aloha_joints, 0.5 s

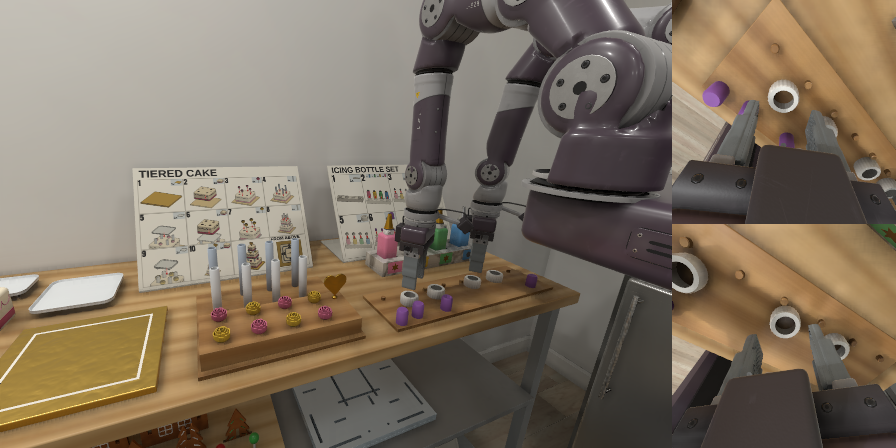R joints -32 42 31 98 0 9 -11, 355 -2 72, 0 0 -100, 69 -73 0, 52. L joints 2 37 36 110 -1 -3 37, 340 197 71, 0 0 -100, 60 -80 0, 52. Torso joints 842. Base. Camera -160 608 376, 87 -39 -29, -40 -92 3
[0.028, 0.638, 0.626, 1.926, -0.024, -0.052, 0.644, 0.56, -0.566, 0.733, 0.533, 1.710, -0.006, 0.161, -0.185, 0.55, 0.842, 0.000, 0.000, 0.000]

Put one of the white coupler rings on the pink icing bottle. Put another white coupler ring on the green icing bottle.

[0.035, 0.761, 0.652, 1.826, -0.013, -0.101, 0.626, 0.56, -0.568, 0.855, 0.553, 1.622, -0.010, 0.108, -0.179, 0.55, 0.842, 0.000, 0.000, 0.000]
